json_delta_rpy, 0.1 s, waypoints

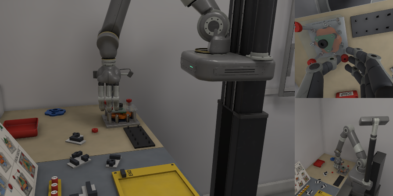R 465 -86 98, 0 0 -100, 9 100 0, 19, tips 0 -20 175, 30 14 176, 0 23 178, -30 14 176. Base. Camera 500 1082 467, -16 -95 -28, -99 16 2

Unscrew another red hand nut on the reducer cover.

{"arm": {"position": {"x": 0.2, "y": 0.1, "z": -0.2}, "rotation": {"roll": 0.0, "pitch": 0.0, "yaw": 54.2}, "grip": 0.03, "thumb": {"thumb_x": 0.0, "thumb_y": 8.8, "thumb_z": -3.2}, "index": {"index_x": 0.0, "index_y": -0.1, "index_z": 0.0}, "middle": {"middle_x": 0.0, "middle_y": -11.9, "middle_z": -3.0}, "ring": {"ring_x": 0.0, "ring_y": -0.1, "ring_z": 0.0}}, "base": {"forward": 0.2, "left": 0.0, "turn_left": 0.0}}
